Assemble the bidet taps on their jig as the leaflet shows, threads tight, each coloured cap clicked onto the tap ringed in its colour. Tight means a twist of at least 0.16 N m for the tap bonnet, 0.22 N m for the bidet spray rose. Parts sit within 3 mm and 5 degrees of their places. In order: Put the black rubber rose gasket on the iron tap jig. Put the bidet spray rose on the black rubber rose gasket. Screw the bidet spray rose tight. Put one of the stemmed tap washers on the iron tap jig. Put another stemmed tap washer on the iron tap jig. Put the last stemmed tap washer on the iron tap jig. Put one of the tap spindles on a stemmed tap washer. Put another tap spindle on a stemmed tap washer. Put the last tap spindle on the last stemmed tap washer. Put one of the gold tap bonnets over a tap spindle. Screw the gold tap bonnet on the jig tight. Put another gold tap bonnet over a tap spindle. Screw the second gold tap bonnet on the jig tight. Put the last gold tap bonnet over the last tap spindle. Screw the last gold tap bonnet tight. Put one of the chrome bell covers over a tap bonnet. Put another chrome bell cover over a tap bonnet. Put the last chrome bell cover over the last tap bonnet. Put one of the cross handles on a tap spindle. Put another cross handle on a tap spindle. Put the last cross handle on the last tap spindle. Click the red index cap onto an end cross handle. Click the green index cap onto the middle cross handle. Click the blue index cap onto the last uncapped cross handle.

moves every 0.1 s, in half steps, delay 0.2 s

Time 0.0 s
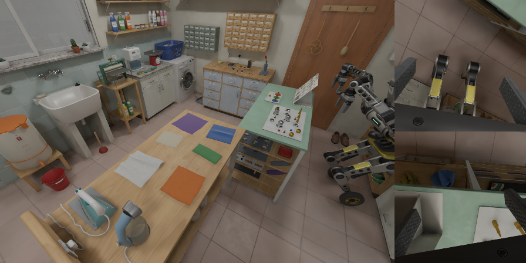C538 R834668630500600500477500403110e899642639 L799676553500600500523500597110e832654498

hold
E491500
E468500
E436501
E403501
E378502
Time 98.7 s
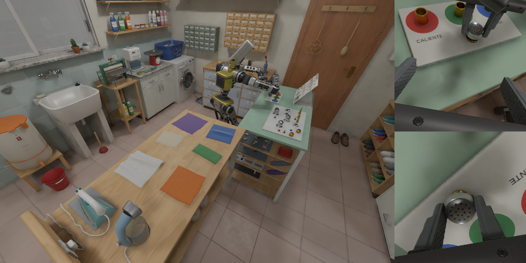C538 R726727723500600500590500544037e700680656 L717711755534563430410500456110e627670809

R500502498500600500500
R500502498500600500500
R500502498500600498500
R500502498500598500500
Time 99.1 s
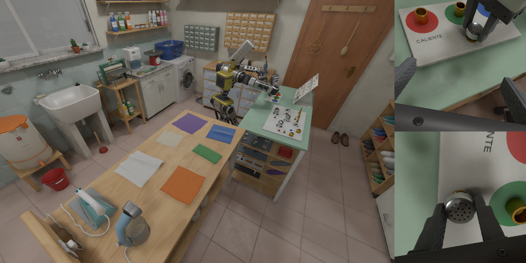C538 R726727723500600500593500462037e700682656 L717711755534563430410500456110e627670809

R500502498500598500500
R500502498500600500500
R500502498500600500500
R500502498498598500500
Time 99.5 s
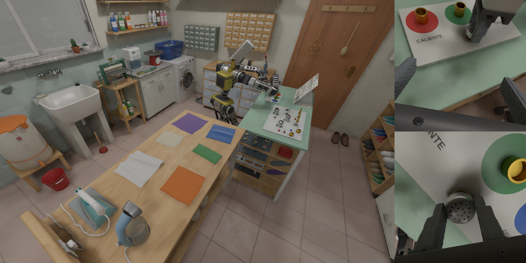C538 R726727723500600500542500409037e699684657 L717711755534563430410500456110e627670809

R500502498500598500500
R500502498500600500500
R500500498500600500500
R500502498500598500500
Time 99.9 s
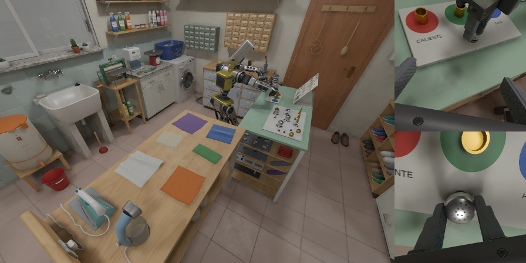C538 R726727723500600500478500402037e699685657 L717711755534563430410500456110e627670809

R500502498500598500500
R500502498500598500500
R500502498500596500500
R500502498500578500500
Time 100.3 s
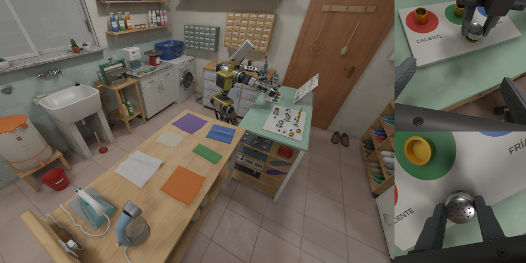C538 R726727723501600500418500443037e698688658 L717711755534563430410500456110e627670809

R500502498500556500500
R500502498500530500500
R500502498500510500500
hold
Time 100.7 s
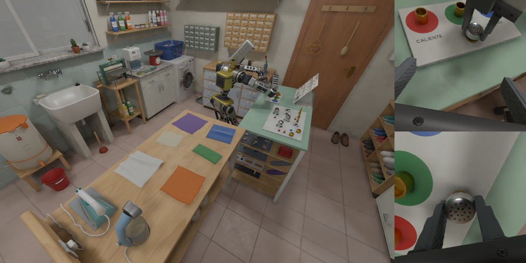C538 R726727723500600500400500501037e697690659 L717711755534563430410500456110e627670809

hold
R500502498500500500514
hold
hold
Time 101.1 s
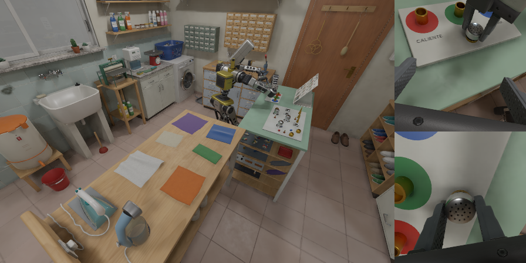C538 R726727723500600500400500503040e697690659 L717711755534563430410500456110e627670809

hold
R500498502500482500500
R500498502500450500500
R500500500500424500500
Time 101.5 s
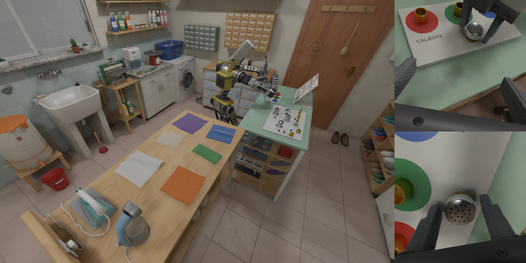C538 R726728723500600500400500502051e697690659 L717711755534563430410500456110e627670809

R500500500500408500500
R500500500500400500500
R500500500500398500500
R500500500500398500500
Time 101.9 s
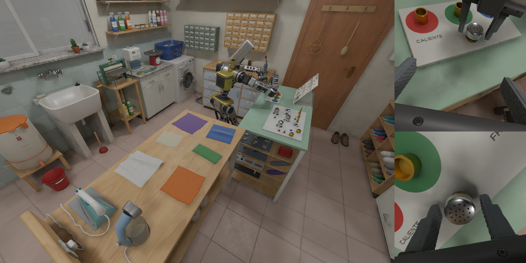C538 R726728723500600500416500445051e698687658 L717711755534563430410500456110e627670809

R500500500500398500500
R500498500500398500500
R500500500500398500500
R500500500500398500500
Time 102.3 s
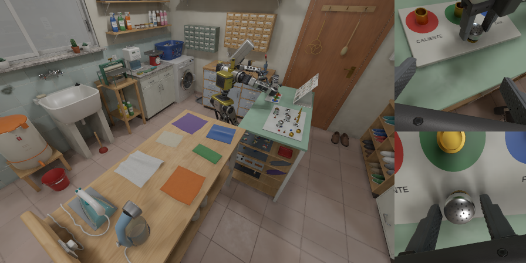C538 R726727723500600500478500402051e699685657 L717711755534563430410500456110e627670809

R500500500500398500500
R500500500500398500500
R500498500500398500500
R502498500500398500500
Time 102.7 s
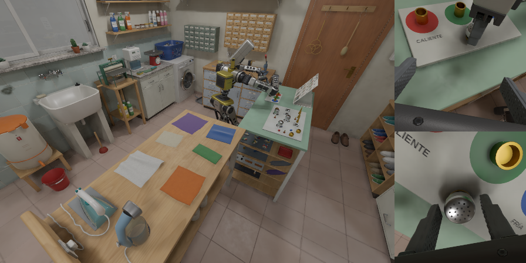C538 R726727723500600500544500410051e699683657 L717711755534563430410500456110e627670809

R500500500500398500500
R500500500500398500500
R500500500500396500500
R500500500500398500500
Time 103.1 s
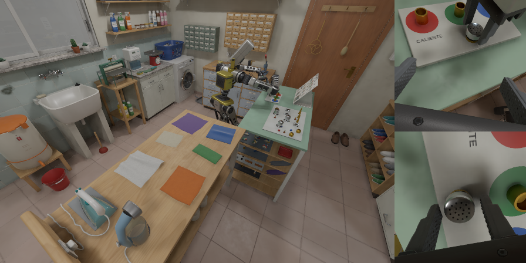C538 R726727723500600500597500476051e700681656 L717711755534563430410500456110e627670809

R500500500500398500500
R500500500500398500500
R500500500498398500500
R500500500498398500500
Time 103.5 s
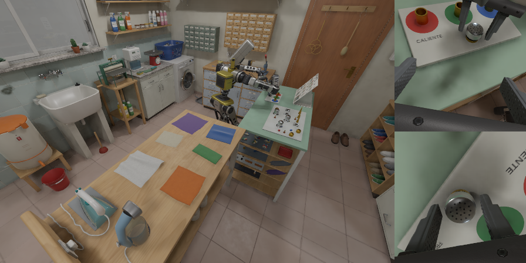C538 R726727723500600500586500551051e700679656 L717711755534563430410500456110e627670809

R500500502500398500500
R500500500500398500500
R500500500500398500500
R500500500500402500500
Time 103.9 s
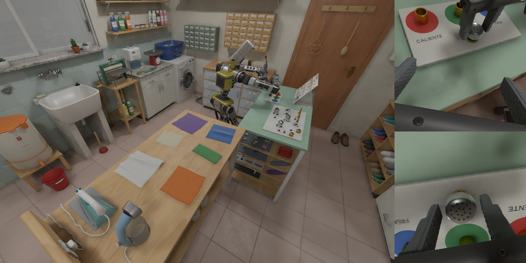C538 R726727723500600500535500594051e701678656 L717711755534563430410500456110e627670809

R500500500500414500500
R500500500500438500500
R500500500500472500500
hold
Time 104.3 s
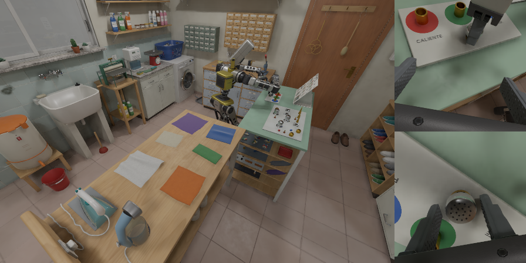C538 R726727723501600500464500593051e701677655 L717711755534563430410500456110e627670809

hold
R500500500500500500497
hold
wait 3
R500500500500500500497
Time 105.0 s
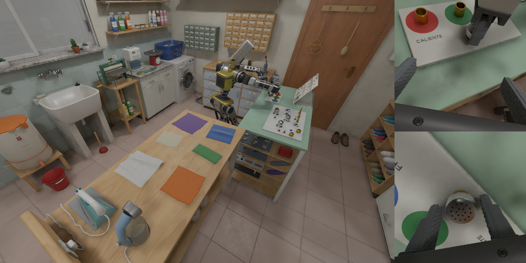C538 R726727723501600500453500588050e701677655 L717711755534563430410500456110e627670809

hold
R500500500500500500497
hold
R500500500500500500497
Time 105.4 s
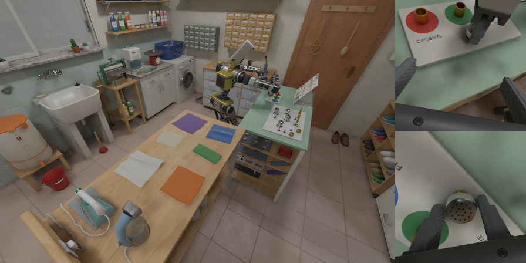C538 R726727723501600500453500588042e701677655 L717711755534563430410500456110e627670809

hold
R500500500500500500497
hold
R500500500498500500497
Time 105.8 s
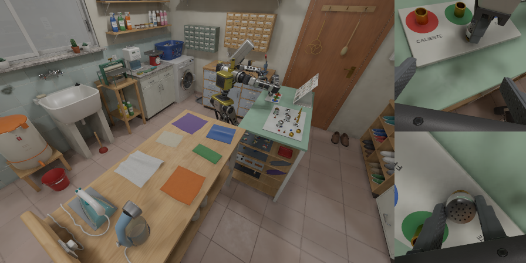C538 R726727723501600500453500588037e701677655 L717711755534563430410500456110e627670809

hold
R500500500500500500500
R500500500500512500500
R500500498500530500500
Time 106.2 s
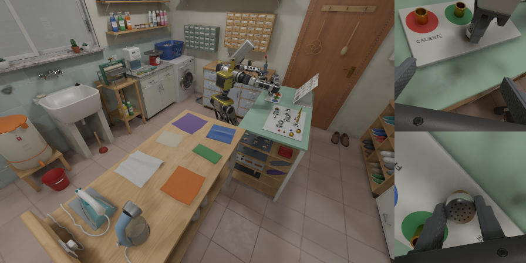C538 R726727723500600500453500588037e701677655 L717711755534563430410500456110e627670809

R500500498500556500500
R500500498500580500500
R500500500500594500500
R500500500500598500500
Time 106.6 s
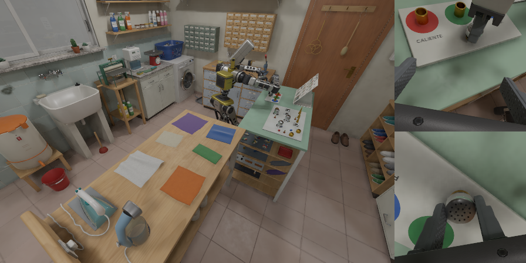C538 R726727723500600500482500598037e701678655 L717711755534563430410500456110e627670809

R500500500500600500500
R500500500500600500500
R500500498500598500500
R500500498500598500500
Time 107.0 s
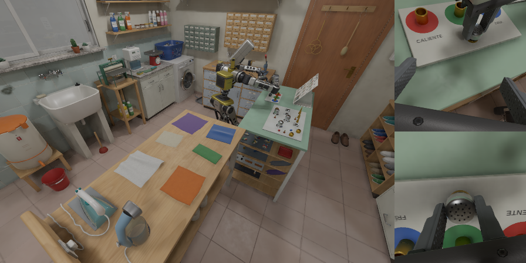C538 R726727723500600500545500589037e700679656 L717711755534563430410500456110e627670809

R500500498500598500500
R500500498500600500500
R500500498500600500500
R500500498500598498500
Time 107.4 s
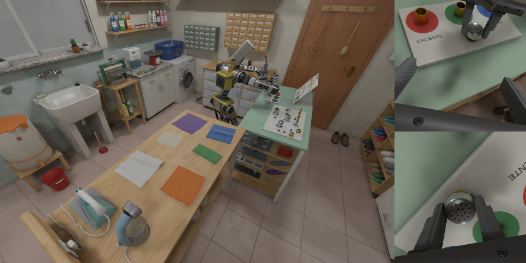C538 R726727723500600500594500535037e700680656 L717711755534563430410500456110e627670809

R500500498500598498500
R500500498500600500500
R500500498500600500500
R500500498500598500500
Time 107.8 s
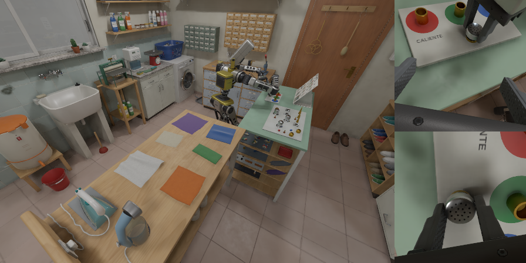C538 R726728723500600500588500453037e700682656 L717711755534563430410500456110e627670809

R500500498500598500500
R500500498500598500500e500502500
R500500498500598500500
R500500498500600500500
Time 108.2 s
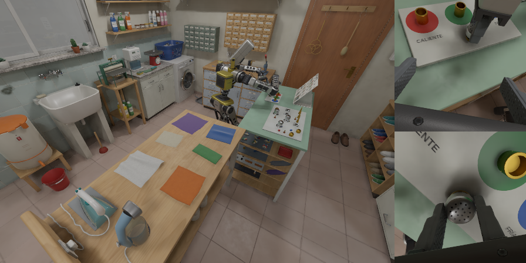C538 R726728723500600500533500406037e699684657 L717711755534563430410500456110e627670809

R500500498500600500500
R500500498500598500500
R500500498500598500500
R500500498500600500500
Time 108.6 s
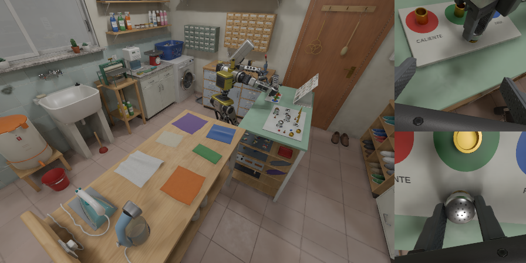C538 R726728723500600500460500408037e699686657 L717711755534563430410500456110e627670809

R500500498500600500500
R500500500500598500500
R500500500500588500500
R500500500500568500500
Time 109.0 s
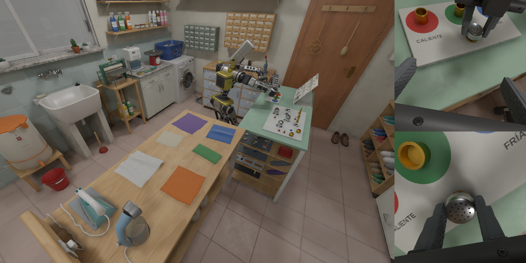C538 R726728723500600500408500460037e698688658 L717711755534563430410500456110e627670809

R500500498500542500500
R500500500500518500500
hold
hold
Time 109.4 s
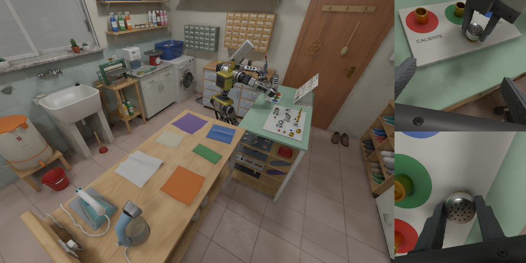C538 R726728723500600500400500502037e698689659 L717711755534563430410500456110e627670809

R500500500500500500514
hold
hold
hold
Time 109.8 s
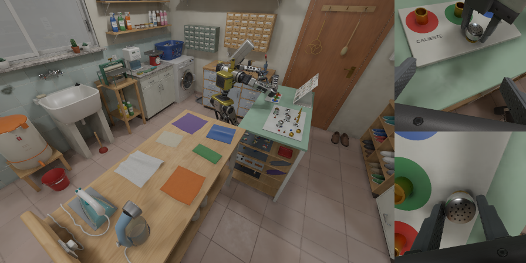C538 R726728723500600500400500503051e698689659 L717711755534563430410500456110e627670809

R500500500500494500500
R500500500500468500500
R500500500500438500500
R500500500500414500500
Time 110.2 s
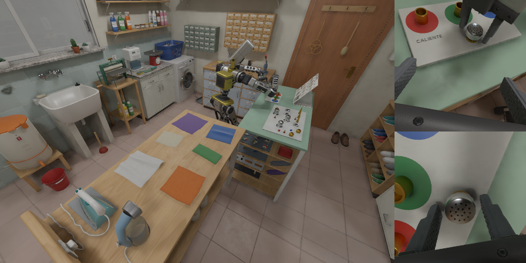C538 R726728723500600500400500493051e698689659 L717711755534563430410500456110e627670809

R498500500500402500500
R500500500500398500500
R500500500500398500500
R500500498500398500500
